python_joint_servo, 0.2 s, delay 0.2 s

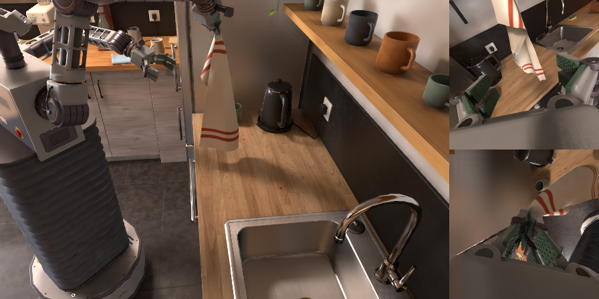R joints 160 -7 111 85 67 96 26, 495 -522 561, 62 35 -70, -77 9 -64, 2. L joints 99 13 -84 105 70 -31 33, 455 -303 354, 22 -91 -36, -97 -24 1, 112. Torso joints 386. Camera -359 -1255 898, 62 49 -61, 63 -78 1
right.servo_j([2.795, -0.121, 1.945, 1.477, 1.168, 1.680, 0.461])
right.gripper.move(0.002)
left.servo_j([1.727, 0.233, -1.471, 1.832, 1.218, -0.536, 0.578])
left.gripper.move(0.112)
torso.move(0.386)

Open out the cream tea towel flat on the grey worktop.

right.servo_j([2.795, -0.122, 1.946, 1.477, 1.168, 1.679, 0.460])
right.gripper.move(0.000)
